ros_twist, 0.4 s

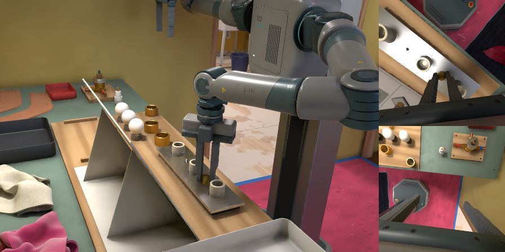R 335 -457 303, 0 0 -100, 0 -100 0, 128. L 490 320 51, 0 0 -100, -76 65 0, 23. Base. Camera 895 1105 567, -37 -84 -39, -92 39 4

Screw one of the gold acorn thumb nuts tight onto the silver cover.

right_twist: {linear: {x: 0.000, y: 0.000, z: 0.000}, angular: {x: 0.00, y: 0.00, z: 0.00}}
right_gripper: {position: 0.128}
left_twist: {linear: {x: -0.001, y: 0.001, z: 0.002}, angular: {x: 0.00, y: 0.00, z: -1.93}}
left_gripper: {position: 0.013}
cmd_vel: {linear: {x: 0.000, y: 0.000}, angular: {z: 0.000}}
